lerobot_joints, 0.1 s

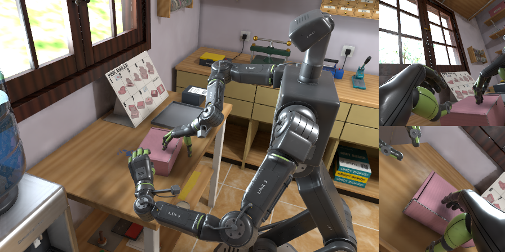R joints 84 12 -105 110 33 -85 105, 453 44 903, 14 1 -99, 99 6 14, 93, tips 15 -8 124, 21 101 125, 4 99 125, -13 101 122, -27 100 105. L joints 23 46 -31 77 -17 55 92, 510 197 955, 22 -90 -37, -46 23 -86, 28, tips 15 -25 124, 21 -68 125, 4 -68 125, -13 -69 122, -28 -71 109. Torso joints 435. Base. Camera 141 1022 1644, 22 -83 -52, -96 -29 5
{"right_j1.pos": 83.6, "right_j2.pos": 11.6, "right_j3.pos": -105.4, "right_j4.pos": 109.6, "right_j5.pos": 33.0, "right_j6.pos": -85.1, "right_j7.pos": 104.6, "right_grip.pos": 97, "right_thumb_x.pos": 14.8, "right_thumb_y.pos": -7.7, "right_thumb_z.pos": 124.1, "right_index_x.pos": 21.2, "right_index_y.pos": 101.0, "right_index_z.pos": 125.2, "right_middle_x.pos": 3.9, "right_middle_y.pos": 99.1, "right_middle_z.pos": 125.2, "right_ring_x.pos": -12.6, "right_ring_y.pos": 101.1, "right_ring_z.pos": 121.8, "right_little_x.pos": -27.5, "right_little_y.pos": 99.7, "right_little_z.pos": 104.8, "left_j1.pos": 22.7, "left_j2.pos": 45.9, "left_j3.pos": -30.6, "left_j4.pos": 77.1, "left_j5.pos": -17.0, "left_j6.pos": 55.3, "left_j7.pos": 91.6, "left_grip.pos": 29, "left_thumb_x.pos": 15.3, "left_thumb_y.pos": -25.3, "left_thumb_z.pos": 124.0, "left_index_x.pos": 21.2, "left_index_y.pos": -68.2, "left_index_z.pos": 125.3, "left_middle_x.pos": 3.9, "left_middle_y.pos": -68.1, "left_middle_z.pos": 124.9, "left_ring_x.pos": -12.8, "left_ring_y.pos": -68.9, "left_ring_z.pos": 121.6, "left_little_x.pos": -27.8, "left_little_y.pos": -70.7, "left_little_z.pos": 109.3, "t1.pos": 435.4, "forward.pos": 0.0, "left.pos": 0.0, "turn_left.pos": 0.0}

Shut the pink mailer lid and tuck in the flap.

{"right_j1.pos": 86.3, "right_j2.pos": 13.6, "right_j3.pos": -105.3, "right_j4.pos": 113.3, "right_j5.pos": 31.4, "right_j6.pos": -87.5, "right_j7.pos": 105.6, "right_grip.pos": 97, "right_thumb_x.pos": 14.8, "right_thumb_y.pos": -7.0, "right_thumb_z.pos": 124.0, "right_index_x.pos": 21.2, "right_index_y.pos": 100.8, "right_index_z.pos": 125.2, "right_middle_x.pos": 3.9, "right_middle_y.pos": 100.1, "right_middle_z.pos": 125.2, "right_ring_x.pos": -12.5, "right_ring_y.pos": 100.5, "right_ring_z.pos": 121.6, "right_little_x.pos": -27.6, "right_little_y.pos": 100.6, "right_little_z.pos": 104.2, "left_j1.pos": 22.5, "left_j2.pos": 45.6, "left_j3.pos": -30.7, "left_j4.pos": 76.6, "left_j5.pos": -17.1, "left_j6.pos": 55.7, "left_j7.pos": 91.1, "left_grip.pos": 29, "left_thumb_x.pos": 15.1, "left_thumb_y.pos": -25.3, "left_thumb_z.pos": 124.0, "left_index_x.pos": 21.2, "left_index_y.pos": -67.8, "left_index_z.pos": 125.5, "left_middle_x.pos": 3.9, "left_middle_y.pos": -67.3, "left_middle_z.pos": 125.1, "left_ring_x.pos": -12.9, "left_ring_y.pos": -69.0, "left_ring_z.pos": 121.6, "left_little_x.pos": -27.7, "left_little_y.pos": -70.4, "left_little_z.pos": 108.9, "t1.pos": 440.3, "forward.pos": 0.0, "left.pos": 0.0, "turn_left.pos": 0.0}
